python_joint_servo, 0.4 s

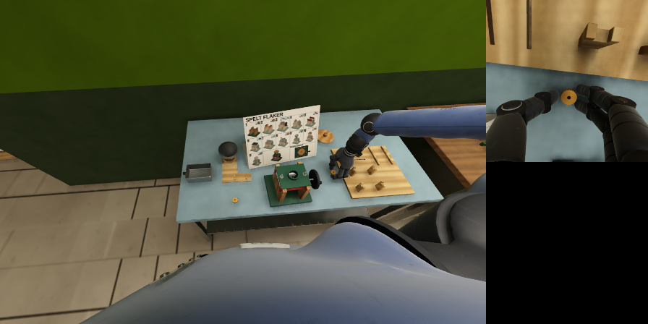R joints 80 77 -121 103 -50 -11 -63, 516 -624 8, 0 0 -100, -100 6 0, 28, tips 0 -25 177, 15 25 178, -15 25 178. Torso joints 920. Base. Camera 123 -25 889, 53 -10 -84, -20 -98 -1
arm.servo_j([1.395, 1.336, -2.114, 1.794, -0.879, -0.194, -1.103])
arm.gripper.move(0.028)
arm.move_thumb(0.000, -0.025, 0.177)
arm.move_index(0.015, 0.025, 0.178)
arm.move_middle(-0.015, 0.025, 0.178)
torso.move(0.920)
base.move(0.000, 0.000, 0.000)

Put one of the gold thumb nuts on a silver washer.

arm.gripper.move(0.016)
arm.move_thumb(0.000, -0.021, 0.178)
arm.move_index(0.015, 0.018, 0.178)
arm.move_middle(-0.015, 0.018, 0.178)
